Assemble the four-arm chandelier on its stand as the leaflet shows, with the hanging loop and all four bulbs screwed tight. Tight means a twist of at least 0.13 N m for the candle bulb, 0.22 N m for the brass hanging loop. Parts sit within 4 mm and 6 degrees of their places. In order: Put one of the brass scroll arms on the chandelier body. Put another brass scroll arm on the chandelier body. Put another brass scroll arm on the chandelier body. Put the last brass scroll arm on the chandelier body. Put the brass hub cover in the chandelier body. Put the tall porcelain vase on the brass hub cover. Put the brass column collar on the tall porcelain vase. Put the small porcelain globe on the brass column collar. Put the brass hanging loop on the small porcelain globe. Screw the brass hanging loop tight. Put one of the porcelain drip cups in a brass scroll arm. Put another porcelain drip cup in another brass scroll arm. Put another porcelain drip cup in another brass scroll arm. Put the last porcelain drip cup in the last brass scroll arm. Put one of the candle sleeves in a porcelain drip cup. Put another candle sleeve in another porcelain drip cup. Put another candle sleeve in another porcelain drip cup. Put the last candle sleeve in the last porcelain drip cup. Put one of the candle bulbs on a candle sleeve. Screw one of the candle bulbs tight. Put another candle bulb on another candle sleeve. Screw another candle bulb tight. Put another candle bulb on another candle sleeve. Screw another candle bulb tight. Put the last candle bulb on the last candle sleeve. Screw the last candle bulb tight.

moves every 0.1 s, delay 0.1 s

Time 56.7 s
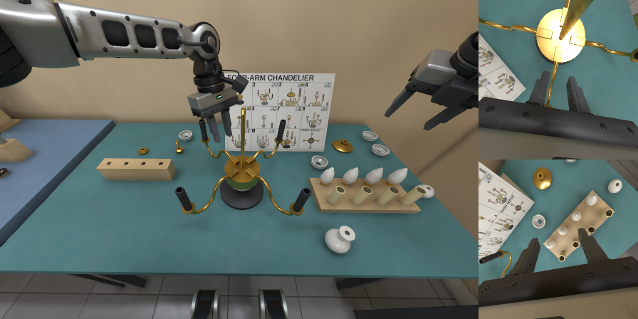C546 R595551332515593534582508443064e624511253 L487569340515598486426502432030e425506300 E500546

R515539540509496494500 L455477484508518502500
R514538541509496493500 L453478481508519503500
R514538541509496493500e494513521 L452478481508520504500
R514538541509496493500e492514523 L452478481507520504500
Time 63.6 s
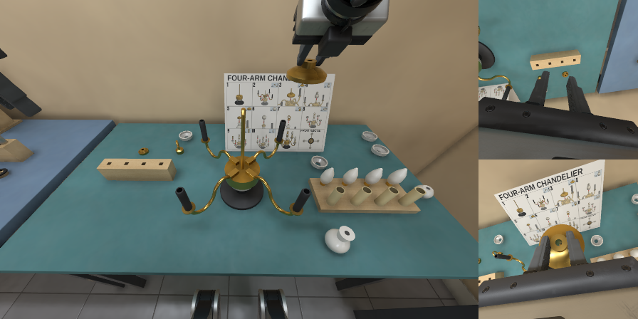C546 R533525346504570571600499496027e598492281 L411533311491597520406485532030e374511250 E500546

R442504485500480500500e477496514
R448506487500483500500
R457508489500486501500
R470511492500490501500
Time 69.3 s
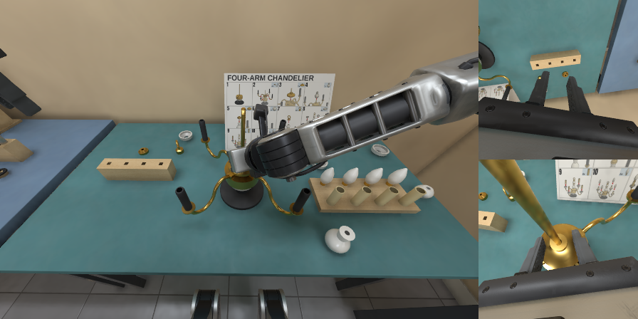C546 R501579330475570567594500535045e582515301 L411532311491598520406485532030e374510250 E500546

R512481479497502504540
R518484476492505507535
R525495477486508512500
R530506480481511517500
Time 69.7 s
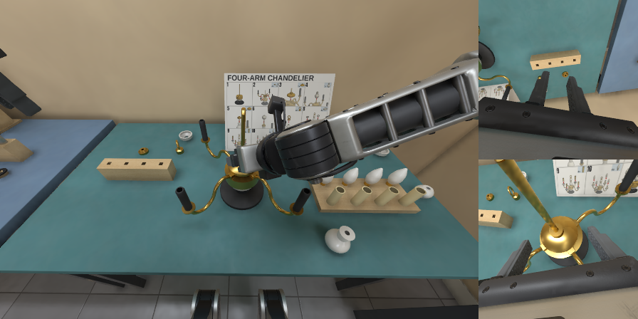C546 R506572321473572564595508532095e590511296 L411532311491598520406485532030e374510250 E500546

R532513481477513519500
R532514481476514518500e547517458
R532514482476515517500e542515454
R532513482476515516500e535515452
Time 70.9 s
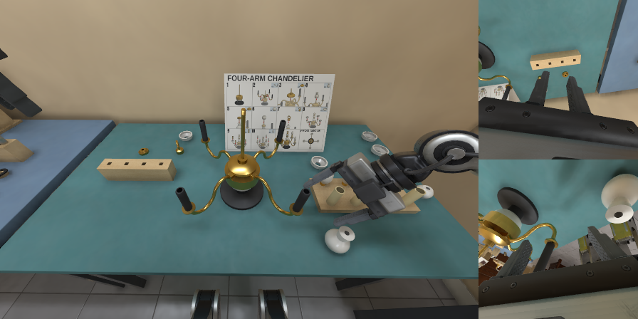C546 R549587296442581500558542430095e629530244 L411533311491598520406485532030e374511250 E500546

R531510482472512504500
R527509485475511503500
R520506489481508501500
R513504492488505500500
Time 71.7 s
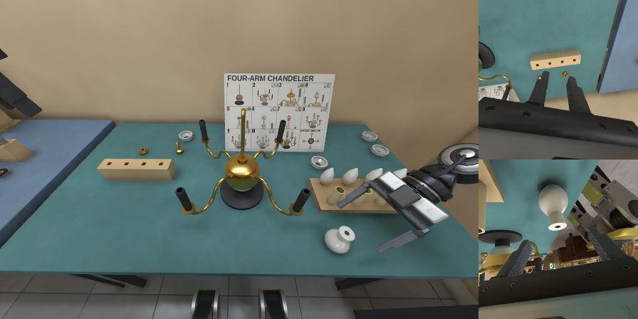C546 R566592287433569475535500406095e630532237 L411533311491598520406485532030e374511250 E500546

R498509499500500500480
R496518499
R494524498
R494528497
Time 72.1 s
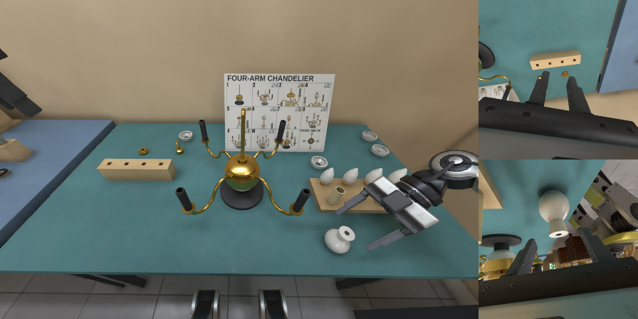C546 R564598286433569475535500406075e629532239 L411533311491598520406485532030e374511250 E500546

R494529497
R494528497
R494523498
R496517499500500499500
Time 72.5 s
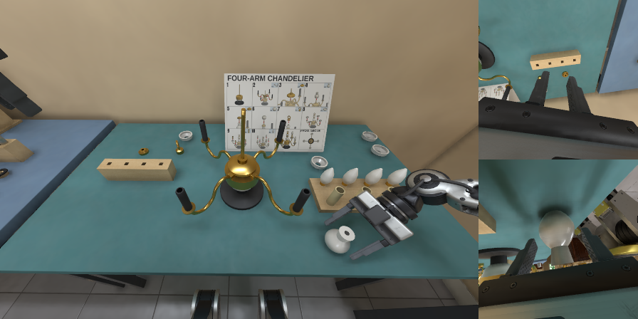C546 R562610285433569474535500406075e629533244 L411533311491598520406485532030e374511250 E500546

R499509499
R500503500
hold
R500500500500500500460
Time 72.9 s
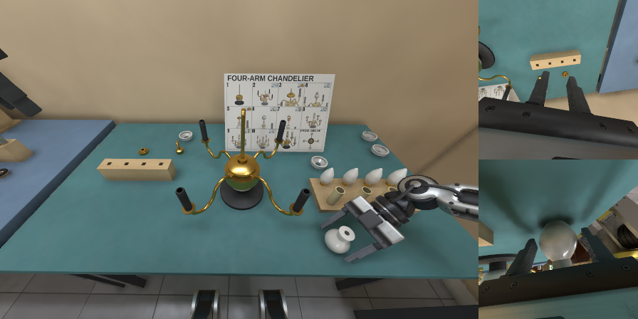C546 R561613285433570474536500407075e628534247 L411533311491597520406485532030e374511250 E500546

R500500500500500500460
R500500500500500500460
R500500500500500500490
R500500500500500500490
R500500500500500500490
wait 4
R500489500
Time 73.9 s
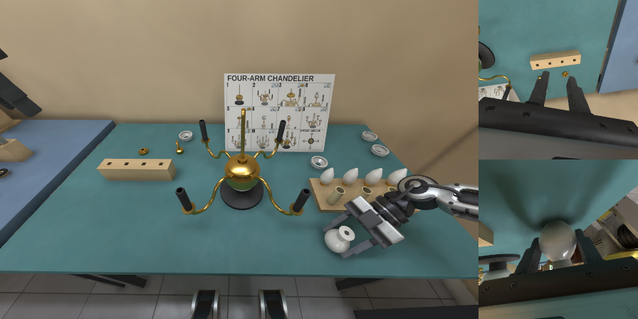C546 R561613285433570474536500407055e628535247 L411533311491598520406485532030e374511250 E500546

R499477500
R497463503
R494453506
R492448509
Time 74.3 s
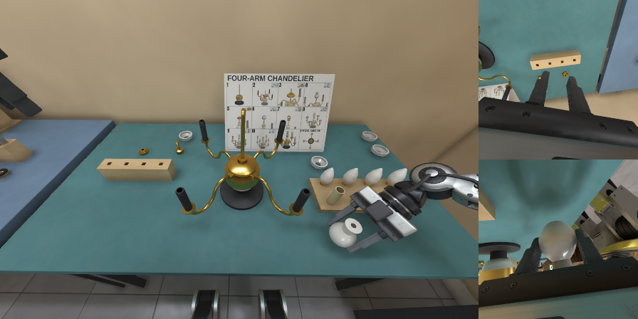C546 R560601286433570475535500406055e629533243 L411533311491598520406485532030e374511250 E500546

R490447511
R489447512
R489447512
R489448512e498489512 Le500500499
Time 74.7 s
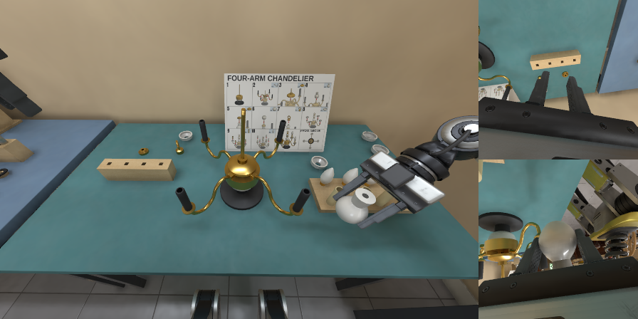C546 R556578290433570475535500406055e629531242 L411533311491598520406485532030e374511250 E500546

R489448512500500501500
R489446513
R488448514
R485450517
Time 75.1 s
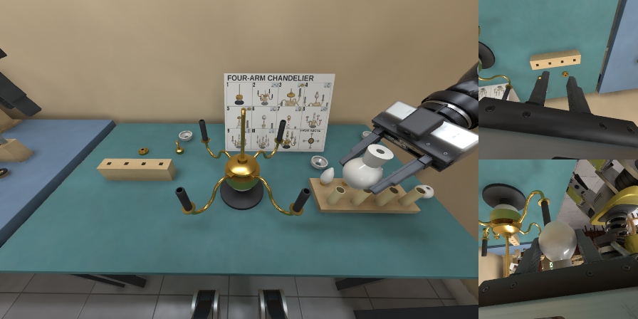C546 R551554296433570475535500406055e628525249 L411532311491597520406485532030e374510250 E500546

R482452520e488477529
R479456524e483474533
R475461528e479475535
R470470533e475477536
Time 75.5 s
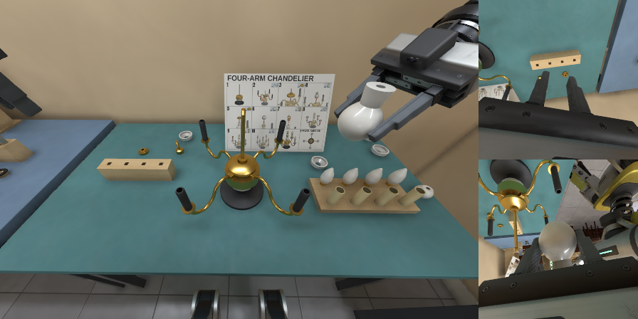C546 R543534305433570474536500407055e622516262 L411532311491597520406485532030e374510250 E500546

R467480538
R465492540
R465501541
R468507537
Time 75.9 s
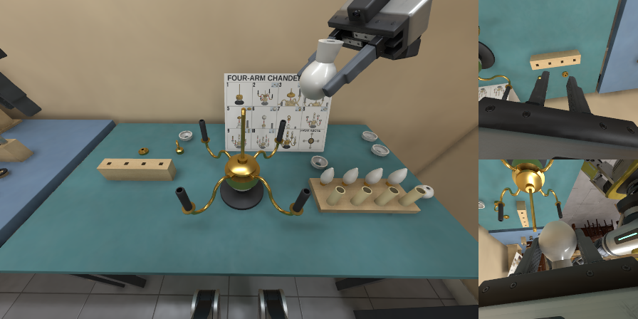C546 R528527322433570474536499407055e609507279 L411532311491597520406485532030e374510250 E500546

R473510531
R483513521e482500514
R492514511
R498509504
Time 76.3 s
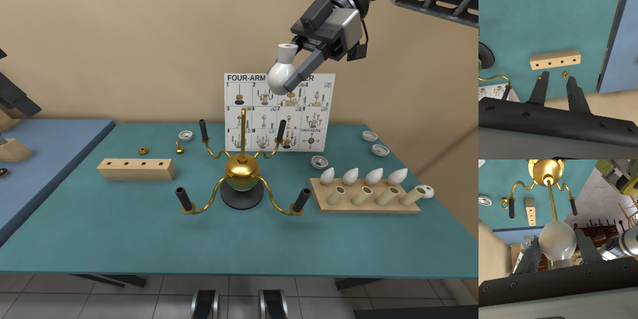C546 R518531333433570474536500407055e597506290 L411532311491598520406485532030e374510250 E500546

hold
hold
hold
R492500497
R483500494
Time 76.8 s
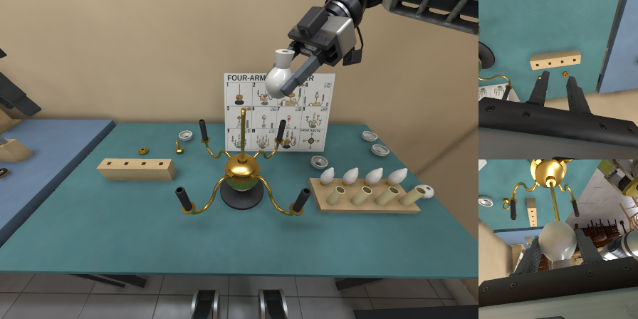C546 R517533334433570475535500406055e596507290 L411532311491598520406485532030e374510250 E500546

R477500492
R476500491
R476500490499500501500
R477501491
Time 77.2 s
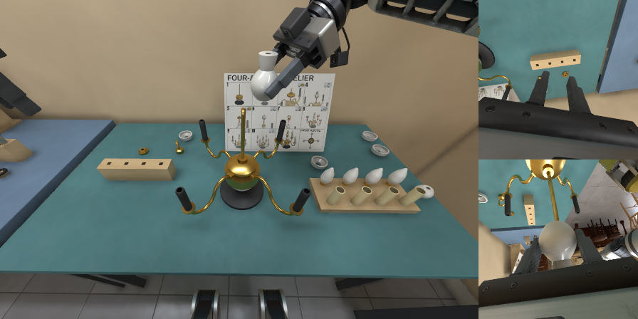C546 R508533331433570474536500407055e593506292 L411532311491598520406485532030e374510250 E500546

R481503493
R486505496
R493504498
hold
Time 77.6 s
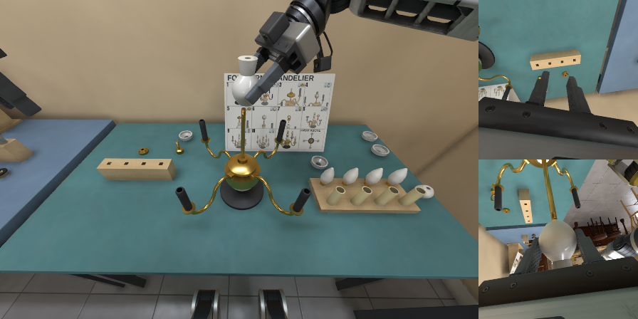C546 R500534328433569474535499406055e590506294 L411532311491598520406485532030e374510250 E500546

hold
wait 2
R500500500
R500502500
R500504499
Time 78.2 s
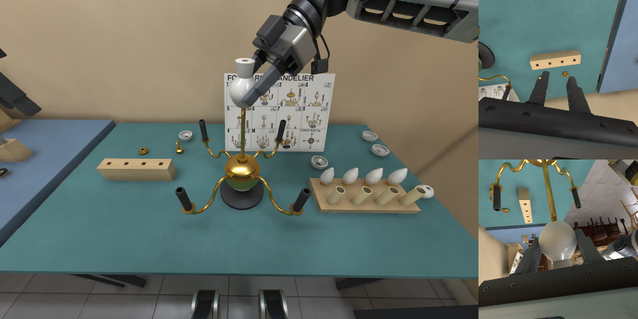C546 R499535327432569474535499407055e590506294 L411532311491598520406485532030e374510250 E500546

R501505500
R501505500
R500505500
R500505500
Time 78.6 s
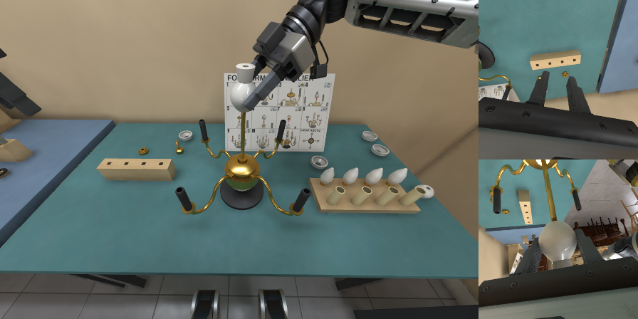C546 R500537327432569474535500406055e591507294 L411532311491598520406485532030e374510250 E500546

R500504500
hold
hold
hold
R500509500e501499499
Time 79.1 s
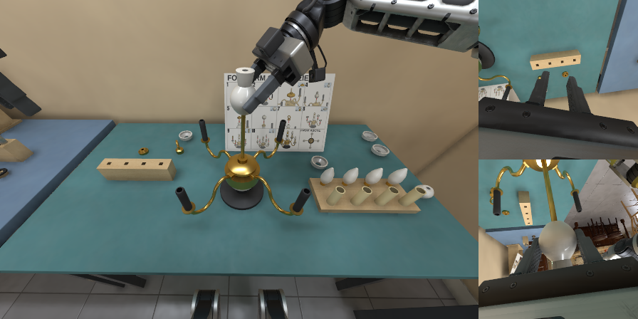C546 R500538327432569474535499407055e591508294 L411532311491598520406485532030e374510250 E500546

R501519500e503505500
R501526500e504510501
R501531500
R501532500
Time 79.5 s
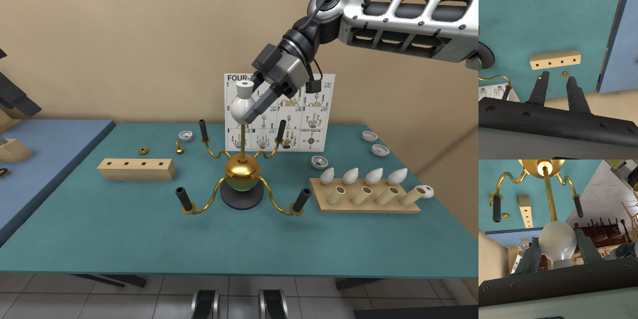C546 R500546327432569474535499407055e592510295 L411532311491598520406485532030e374510250 E500546

R501532500
R501532500
R501532500
R501529501
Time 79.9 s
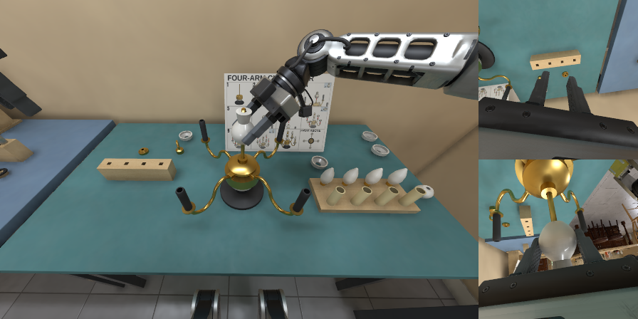C546 R499560327433569474536499407055e592517296 L411532311491598520406485532030e374510250 E500546

R501525501
R501519500
R501513500500501500521
R501506500
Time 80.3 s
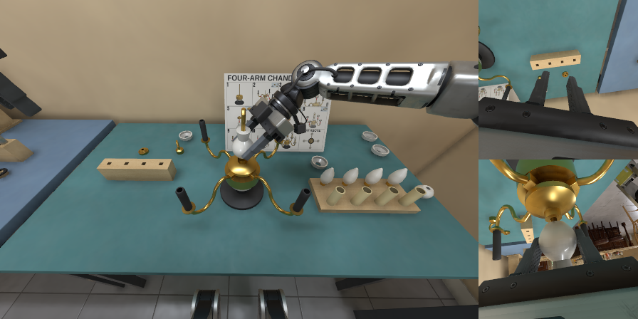C546 R500571327433569474536499407055e592522297 L411532311491598520406485532030e374510250 E500546

hold
R500500500
hold
hold
R507491503
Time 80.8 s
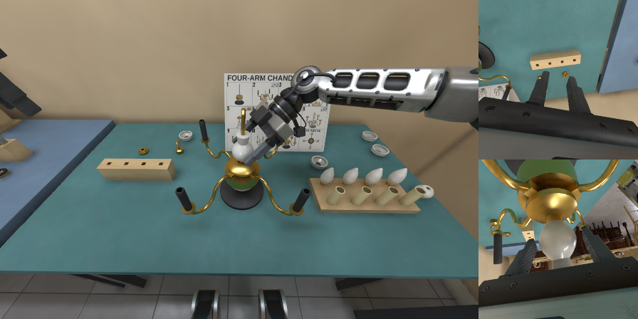C546 R500573327432569474535499406076e592523297 L411532311491598520406485532030e374510250 E500546

R515483505e506489495
R523477505501500498500
R531475503502501495500
R541476497504502490500
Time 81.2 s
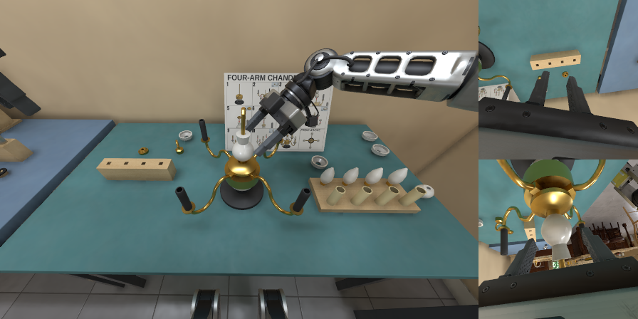C546 R508565329434571475535500406076e595519294 L411532311491598520406485532030e374510250 E500546

R549478491506503486500
R554479488507504483500
R556479486507504482500e524478467
R556479486507504482500e522481466
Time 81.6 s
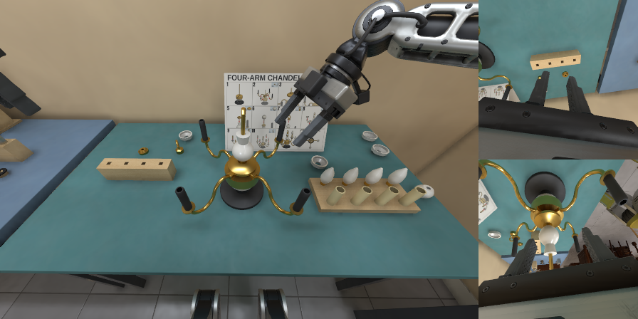C546 R530555325450585486529502404076e606510283 L411532311491598520406485532030e374510250 E500546

R556479486508504482500e520487466
R556479487508504482500
R557479487508505482500
R557478487509505482500
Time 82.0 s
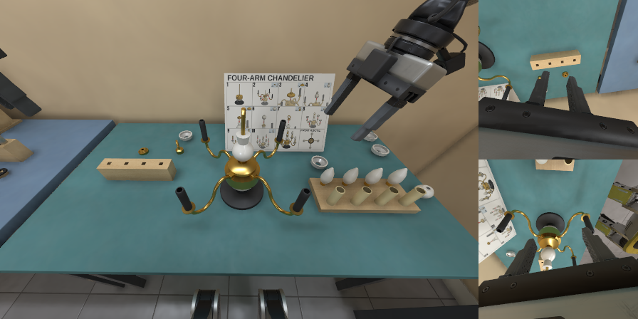C546 R554546320473596500524507403076e616504268 L411532311491598520406485532030e374510250 E500546

R556477486509505482500
R553478487509504483500e512504473
R549480489508504485500e510505476
R537485491506503488500
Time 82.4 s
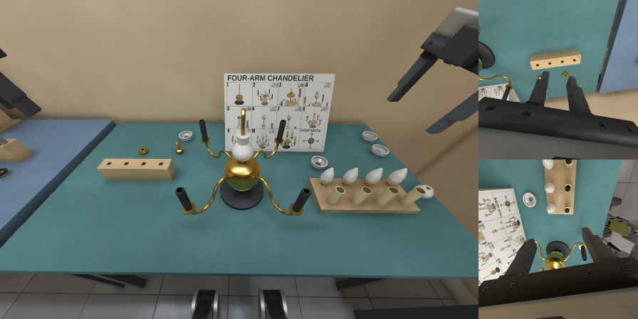C546 R578536314498599515520515403076e622507255 L411532311491598520406485532030e374510250 E500546

R524491494504502492500
R512495498
R504498500500500498500
hold
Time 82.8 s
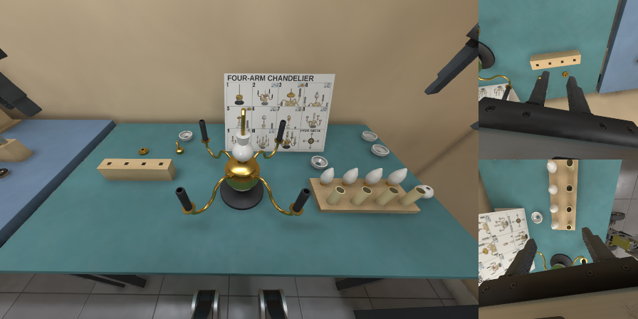C546 R587532312508598520519519404076e625509250 L411533311491598520406485532030e374510250 E500546

hold
B499500500
B492500497
B480500491
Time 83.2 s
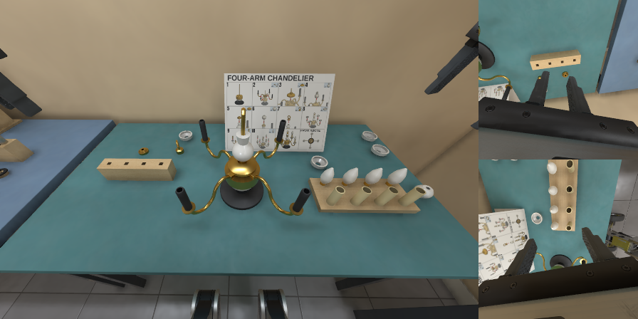C546 R587532312508598520519518404076e624509250 L411533311491598520406485532030e374510250 E500546

B466500485
B453501480
B445501477
R500499498 B441501476
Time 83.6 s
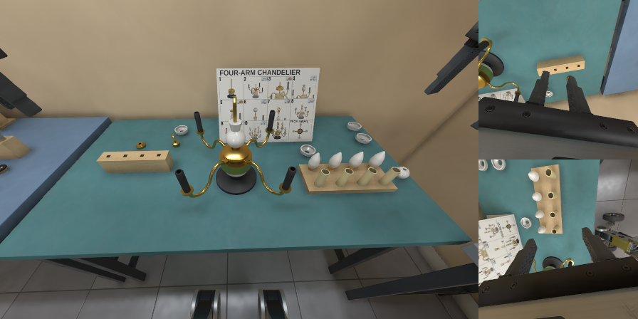C546 R587533312508598520519518403076e624509254 L411533311491598520406485532030e374510252 E500546

L500500500 B442502475
B446502477
R499500501500501500500 B453501480
B464500484
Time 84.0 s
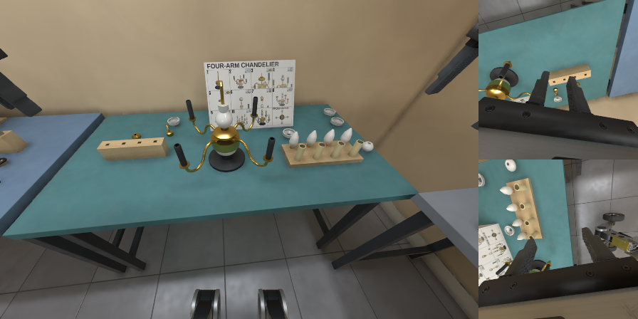C546 R587532312508598520519518404076e624509254 L411532311491597520406485532030e374510252 E500546

B477500490
B492500495
B506500491
B518500479
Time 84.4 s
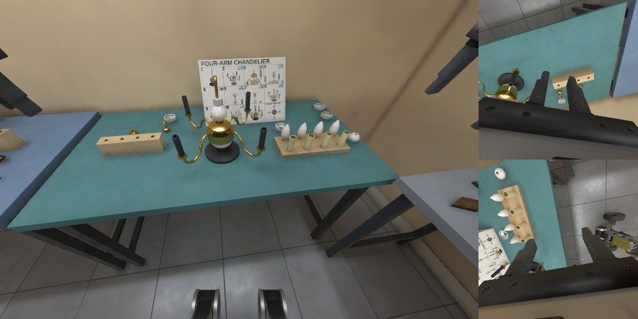C546 R587532312508598520518519403076e625509250 L411532311491597521406485532030e374510250 E500546

B528499463
R501501501 L501500502 B537498449
B543498439
R501501500 B548497433
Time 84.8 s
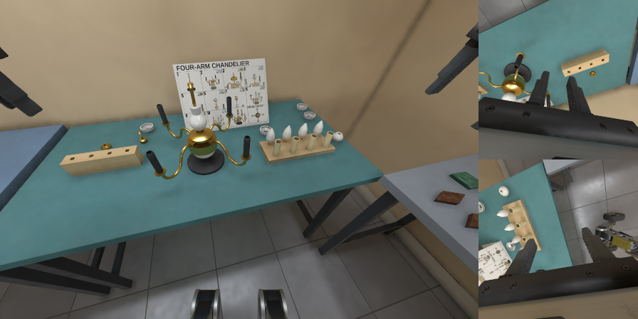C546 R587532312508598520518519403076e624509251 L411532311491597520406485532030e374510245 E500546

R501500499 B550497431
L501500500 B549497432
L501500500 B545497437
B539497446
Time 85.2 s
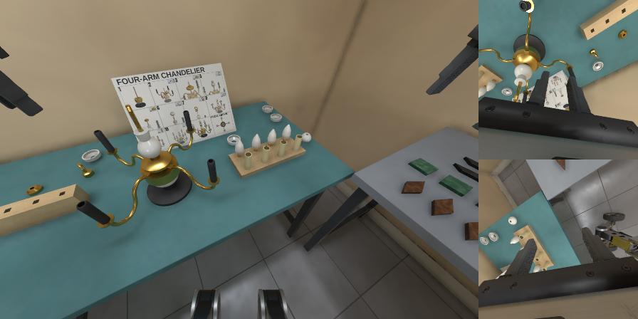C546 R588532311508598520518518403076e624509250 L411533311491598520406485532030e374510244 E500546

B530498458
R499500500 B520499472
L499499498 B509500487
L498499497 B503501503
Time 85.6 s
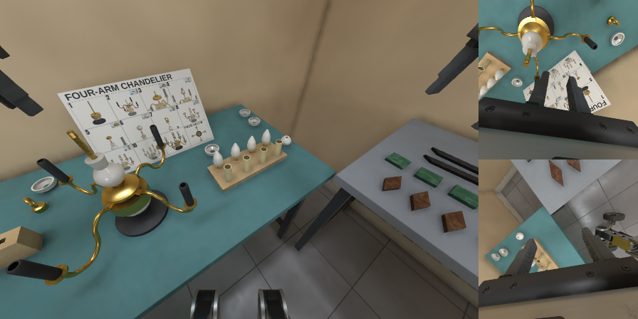C546 R587533312508598520518518403076e624509250 L411533311491598520406485532030e374510249 E500546

R499499499 B504501518
B508500531
R499500502500499500500 B513500542
L500501500 B517501553
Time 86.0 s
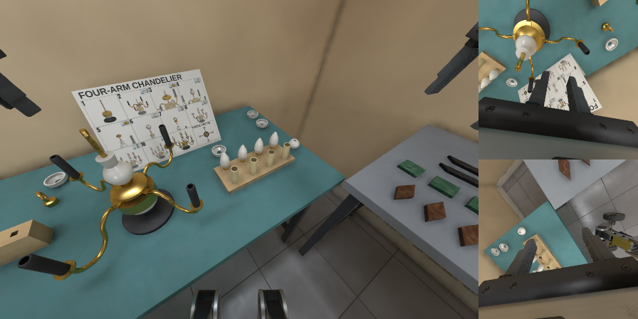C546 R587532312508598520518518403076e625509247 L411532311491597520406485532030e375510251 E500546

R499500501 B520501562
L498501500 B521501568
B522501571
B522502572
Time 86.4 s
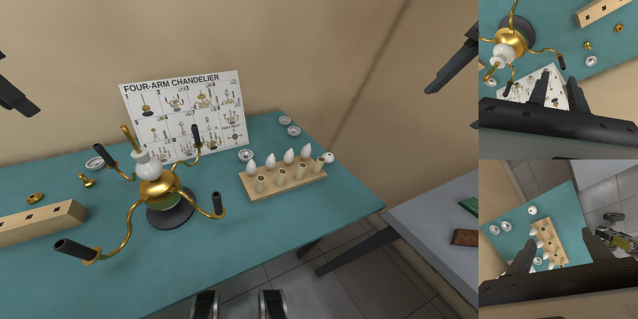C546 R587532312508598520519518404076e625509245 L411533311491597520406485532030e375511252 E500546

B522502571
R499500500 B520501567
B518501559
B515501549
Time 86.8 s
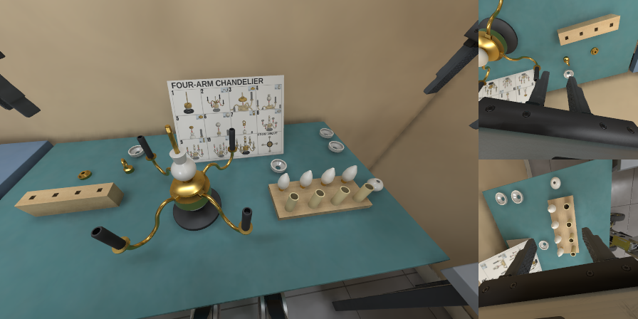C546 R587532312508598520519518404076e625509246 L411533311491598520406485532030e375511251 E500546

B512500538
R501500499 L501500500 B508500526
L502499500 B503500513
hold
